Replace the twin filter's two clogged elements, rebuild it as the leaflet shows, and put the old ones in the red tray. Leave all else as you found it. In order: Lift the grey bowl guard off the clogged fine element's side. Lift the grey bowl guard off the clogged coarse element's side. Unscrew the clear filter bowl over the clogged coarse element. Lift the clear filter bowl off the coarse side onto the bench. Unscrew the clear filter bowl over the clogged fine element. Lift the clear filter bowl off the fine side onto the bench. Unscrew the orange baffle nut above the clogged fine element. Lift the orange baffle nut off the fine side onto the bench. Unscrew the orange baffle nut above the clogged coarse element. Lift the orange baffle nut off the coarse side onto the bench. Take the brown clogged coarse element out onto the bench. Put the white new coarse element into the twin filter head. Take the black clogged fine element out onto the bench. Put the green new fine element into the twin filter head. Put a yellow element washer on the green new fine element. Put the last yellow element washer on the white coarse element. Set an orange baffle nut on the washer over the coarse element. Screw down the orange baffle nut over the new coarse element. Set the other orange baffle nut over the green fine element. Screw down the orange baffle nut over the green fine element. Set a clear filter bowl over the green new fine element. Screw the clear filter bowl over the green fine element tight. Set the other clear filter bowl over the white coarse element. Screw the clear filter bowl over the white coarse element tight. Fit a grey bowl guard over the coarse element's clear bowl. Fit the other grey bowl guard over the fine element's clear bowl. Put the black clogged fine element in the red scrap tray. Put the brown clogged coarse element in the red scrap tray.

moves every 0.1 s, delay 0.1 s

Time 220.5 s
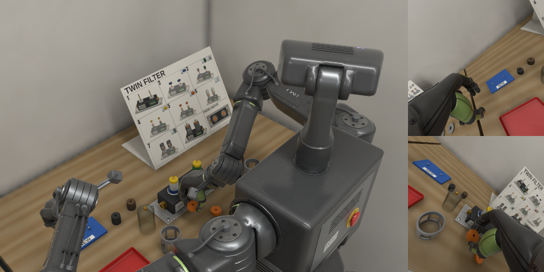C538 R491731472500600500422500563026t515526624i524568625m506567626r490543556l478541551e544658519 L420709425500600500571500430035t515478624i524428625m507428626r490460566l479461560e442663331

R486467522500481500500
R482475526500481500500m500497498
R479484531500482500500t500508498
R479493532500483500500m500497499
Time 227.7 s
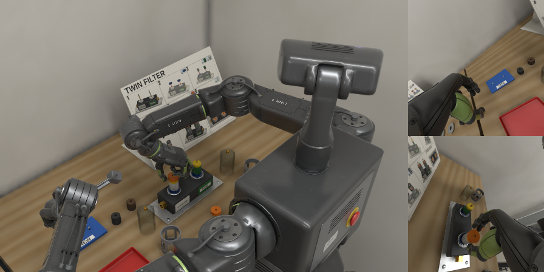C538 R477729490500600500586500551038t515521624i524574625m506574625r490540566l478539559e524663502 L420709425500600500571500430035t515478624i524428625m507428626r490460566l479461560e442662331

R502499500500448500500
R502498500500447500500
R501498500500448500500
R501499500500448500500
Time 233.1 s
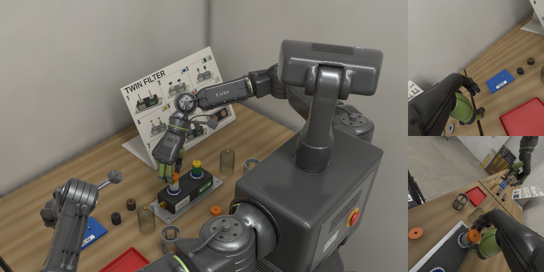C538 R477729490501600499449500414026t515526624i523567625m506567625r490542556l478542551e560668526 L420710425500600500571500430035t515478624i524428625m507428626r490460566l479461560e442663331

R501496499501498501500t503515496i499491498m499494498r500501500
R502496499501496501500t501507499i500496499m500498499
R502497500500491501500t500499500i500501500m500501500r500499500
R501497500500483500500t500497500i500503500m501503500r500499500
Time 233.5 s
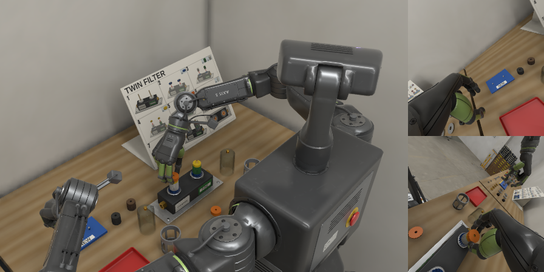C538 R477729490500600500453500412027t515526624i524568626m506567625r490543556l478542551e559668526 L420710425500600500571500430035t515478624i524428625m507428626r490460566l479461560e442663331

R501498500500468500500t500496500i500504500m500505500
R502500500500455500500t500495500i500505500m500505500r500499504l500499503
R502501499500448500500i500503500
R501500499500446500500t500498500r500499507l501498506
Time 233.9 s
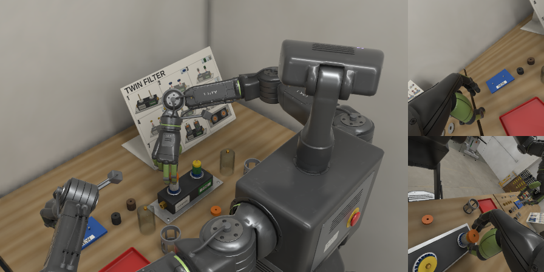C538 R477729490500600500502500400037t515521624i524573626m506573625r490541558l478541552e545670519 L420710425500600500571500430035t515478624i524428625m507428626r490460566l479461560e442663331

R501500499501446500500l500499503
R502499500501447500500r500500504l500500503
R503499500501447500500l500500502
R503500500501447500500r500500502e472489472
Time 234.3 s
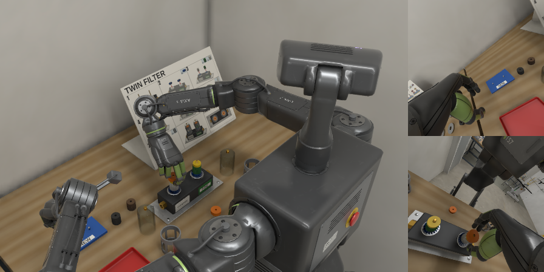C538 R477729490499600499579500439039t515520624i524574626m506573625r490541564l478540557e529668506 L420710425500600500571500430035t515478624i524428625m507428626r490460566l479461560e442663331

R502500501502446500500
R502500501502447500500l501500501
R502500500501446499500e493493491
R502500500501446499500e500499500 Le501502501
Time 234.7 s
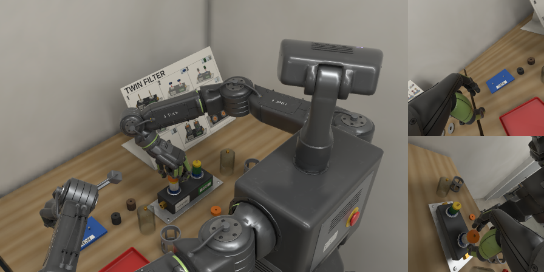C538 R477729490500600500600500503039t515520624i524574626m506573625r490540566l479540559e523664500 L420710425500600500571500430035t515478624i524428625m507428626r490460566l479461560e442663331

R502499501501447500500l500499501
R502499501500447501500
R501499500500447500500
R502499500500447500500
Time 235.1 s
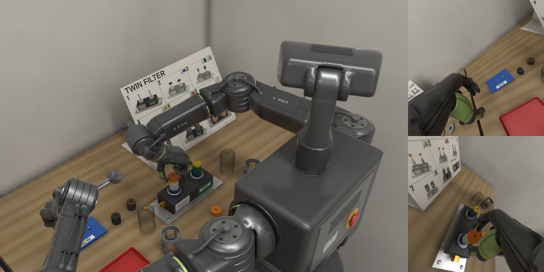C538 R477729491500600500568500574039t515520624i524574626m506573625r490540566l479539560e526659504 L420709425500600500571500430035t515478624i524428625m507428626r490460566l479461560e442663331

R502499500500448500500
R502499500500448500500
R501499500500447500500
R501499500500448500500
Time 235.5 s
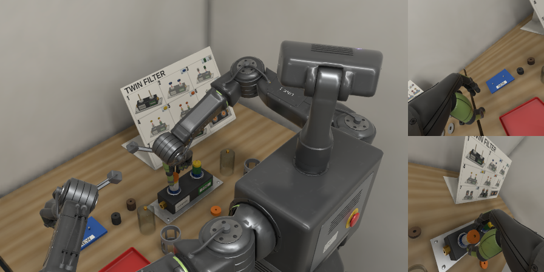C538 R477729491500600500486500599039t515520624i524574626m506573625r490540566l479539560e535652512 L420710425500600500571500430035t515478624i524428625m507428626r490460566l479461560e442663331

R502499500500447501500
R502499500500447501500
R502499500500447500500
R501499500500448500500
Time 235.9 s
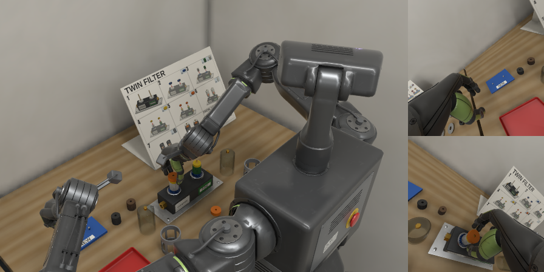C538 R478729490500600500426500568039t515520624i524574626m506573625r490540566l479539560e551647521 L420710425500600500571500430035t515478624i524428625m507428626r490460566l479461560e442663331

R501499500500449501500e531490512
R501500500499452501500
R500499501499468501500
R500498502499488501500
